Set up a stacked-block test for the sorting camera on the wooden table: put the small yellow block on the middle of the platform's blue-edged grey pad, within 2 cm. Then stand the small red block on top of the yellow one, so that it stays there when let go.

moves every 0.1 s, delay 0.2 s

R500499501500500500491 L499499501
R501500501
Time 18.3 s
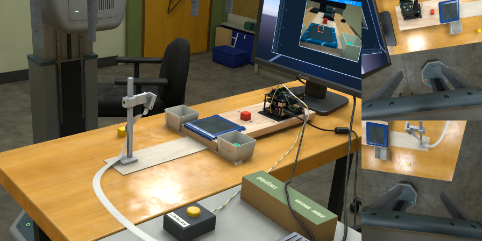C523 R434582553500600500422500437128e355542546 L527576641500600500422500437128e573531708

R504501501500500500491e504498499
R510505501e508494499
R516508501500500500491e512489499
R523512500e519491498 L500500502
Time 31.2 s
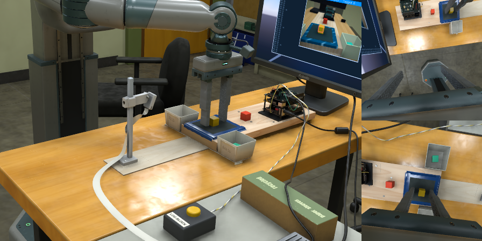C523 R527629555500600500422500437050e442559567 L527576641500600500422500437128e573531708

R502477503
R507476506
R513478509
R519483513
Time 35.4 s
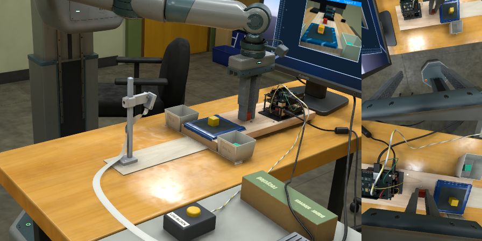C523 R550631570500600500422500437020e469559597 L527576641500600500422500437128e573531708

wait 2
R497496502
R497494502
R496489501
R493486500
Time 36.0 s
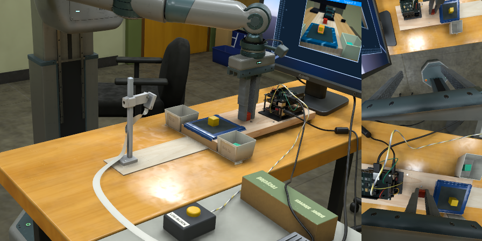C523 R550631570500600500422500437020e469558598 L527576641500600500422500437128e573531708

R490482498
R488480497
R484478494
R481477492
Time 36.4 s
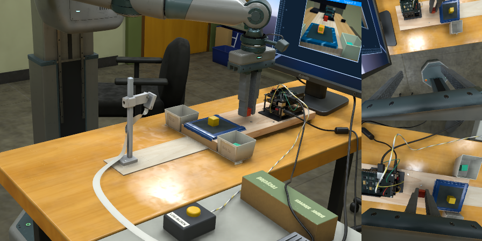C523 R550628569500600499422500437021e467556595 L527576641500600500422500437128e573531708

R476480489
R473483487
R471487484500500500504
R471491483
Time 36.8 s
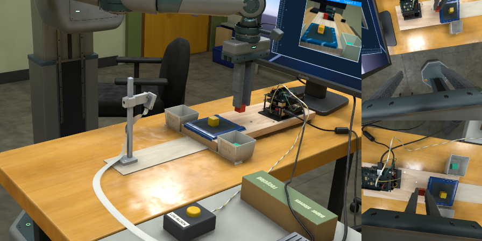C523 R545621567500600499422500437021e460553584 L527576641500600500422500437128e573531708

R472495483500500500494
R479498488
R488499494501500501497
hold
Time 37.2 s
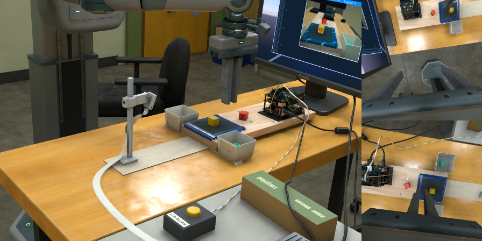C523 R536617561501600499422500437008e450552573 L527576641500600500422500437128e573531708

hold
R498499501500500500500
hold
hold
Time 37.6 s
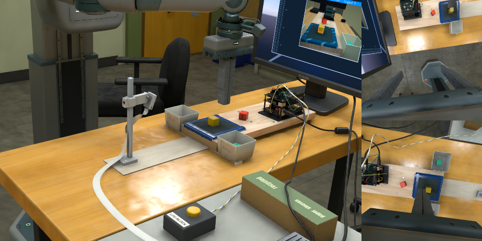C523 R533617559500600500422500437000e448552572 L527576641500600500422500437128e573531708

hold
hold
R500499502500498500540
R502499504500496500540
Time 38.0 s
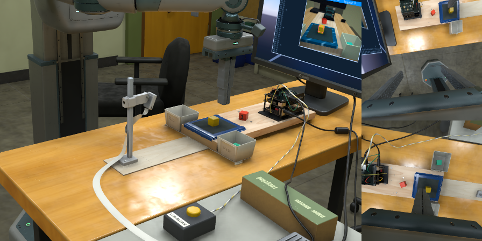C523 R533617559500600500422500437000e448552571 L527576641500600500422500437128e573531708

R505499506500492500540
R508499508500488500500
R511499511500485500500
R514499514500483500500
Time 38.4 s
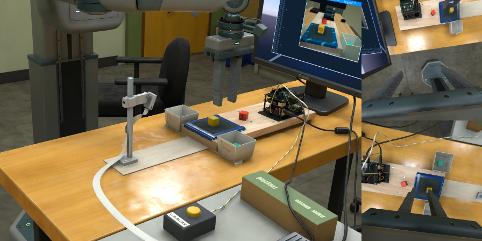C523 R534617560500600500425500434045e449552573 L527576641500600500422500437128e573531708

R517500515500481499500
R518502516500481499500
R518506516500482499500
R517510516499484500500
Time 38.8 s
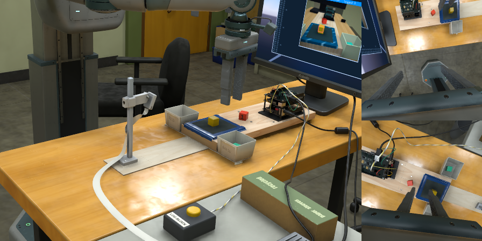C523 R539618564500600500439500421044e455551578 L527576641500600500422500437128e573531708

R514515513499488500500
R511518510499491500500
R506520506
R502521504
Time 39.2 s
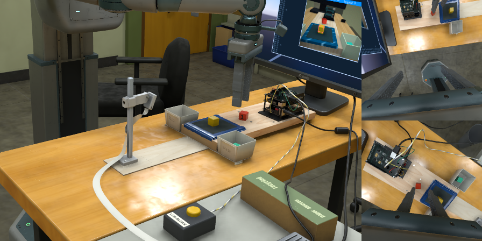C523 R546621569500600500455500411044e462553586 L527576641500600500422500437128e573531708

R499520502
R499517502500500499500
R498512502
R498507502
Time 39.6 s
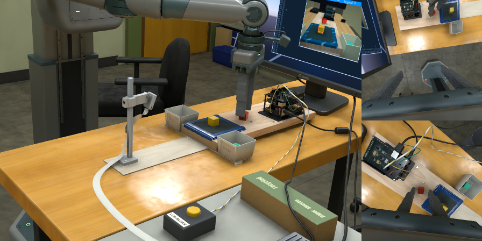C523 R548628570499600500459500409044e465557591 L527576641500600500422500437128e573531708

R498503501
hold
hold
hold
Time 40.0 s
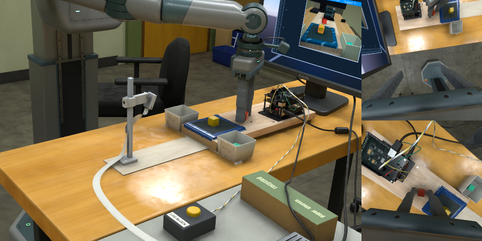C523 R548632571500600500459500409044e465559591 L527576641500600500422500437128e573531708

hold
hold
R496498501
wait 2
R496499501
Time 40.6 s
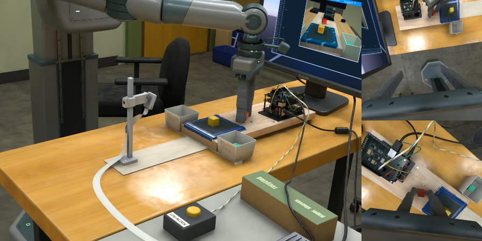C523 R548632571500600500459500409044e465559591 L527576641500600500422500437128e573531708

hold
hold
hold
R497498501500500500460
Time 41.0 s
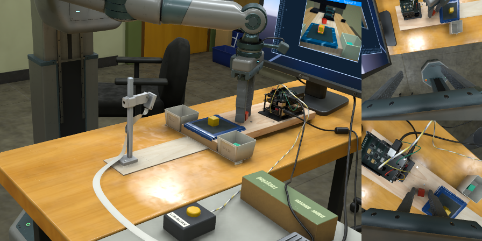C523 R548632571500600500459500409044e464559591 L527576641500600500422500437128e573531708

R497498501500500500460
R497498501500500500460
hold
hold
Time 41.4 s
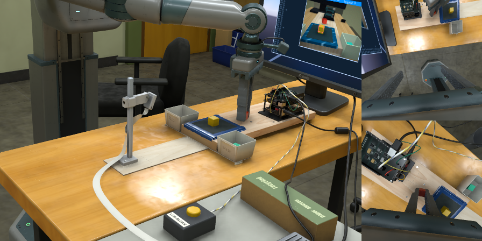C523 R548632571500600500459500409020e464559591 L527576641500600500422500437128e573531708

hold
R498498502
R498496502500501500500
R497493501500502500500
R497490501500503500500
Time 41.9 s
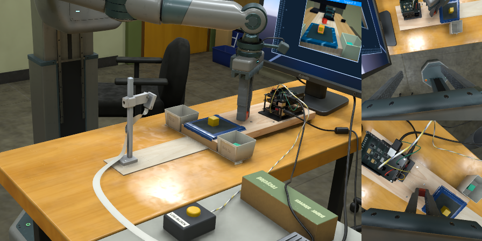C523 R548632571500600500459500409020e465559591 L527576641500600500422500437128e573531708

R495488500500504500500
R494486499500505500500
R492485498500506500500
R491484496500507499500
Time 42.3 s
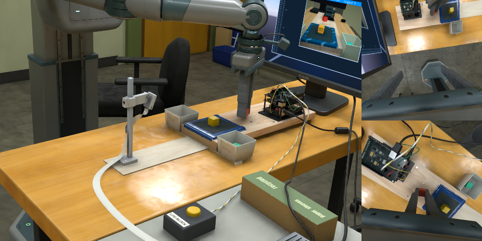C523 R548629571500600500456500410020e465558591 L527576641500600500422500437128e573531708

R488484494500508499500
R486484492500508500500
R483486491501508500500
R481488491501508500500
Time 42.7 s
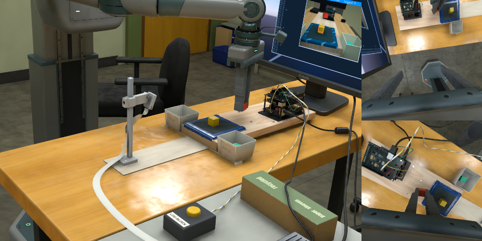C523 R545624569500600499448500414020e461555586 L527576641500600500422500437128e573531708

R479490489500509500500
R479491488500509500500
R479492488500509500500
R480494488501509500500
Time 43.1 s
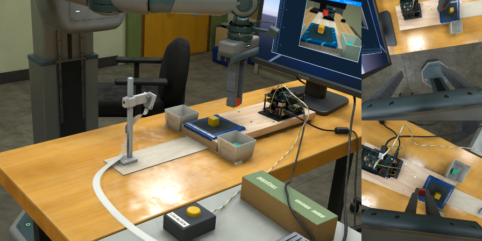C523 R540620566500600499440500420020e455553579 L527576641500600500422500437128e573531708

R480496489501509500500
R481498489500508500500
R482501490500508500500
R483503489500507500500
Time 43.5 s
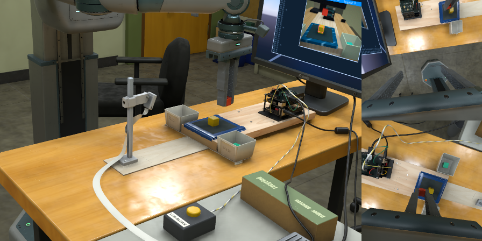C523 R534619561500600500432500427020e449552572 L527576641500600500422500437128e573531708

R486506491500507501500
R488507493500506500500
R491509495500505500500
R494509497500504500500
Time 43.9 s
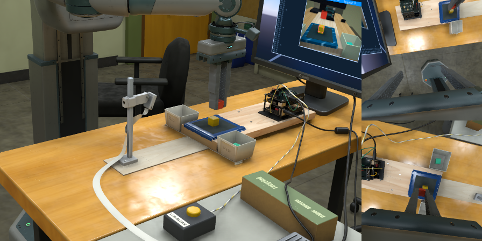C523 R529620558500600500426500433020e444553568 L527576641500600500422500437128e573531708

R496507499500503500500
R498504500
hold
R498500501
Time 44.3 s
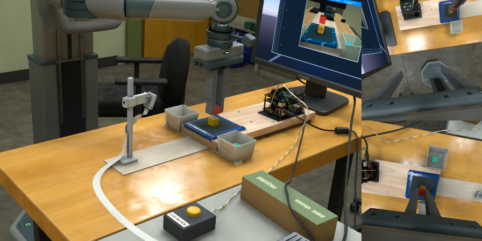C523 R527623557500600500423500437020e442555567 L527576641500600500422500437128e573531708

hold
hold
R498499500
hold
hold
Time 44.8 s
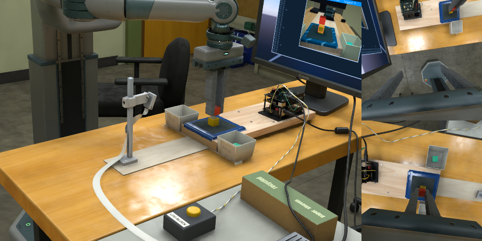C523 R527624557500600500422500437020e442555566 L527576641500600500422500437128e573531708

hold
R499499500
R500499500
hold
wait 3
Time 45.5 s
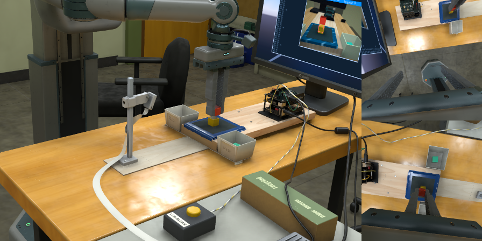C523 R528624557500600500423500437020e442555567 L527576641500600500422500437128e573531708

R497500500
R496501500
R495502500
R496502499
R497502499
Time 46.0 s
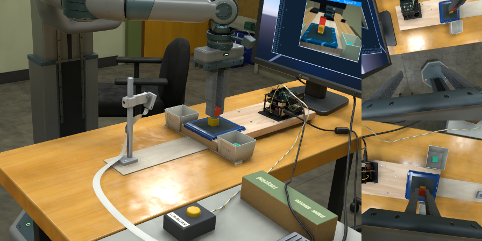C523 R527624556500600500422500437020e442555567 L527576641500600500422500437128e573531708

hold
R498501500
hold
R498501501
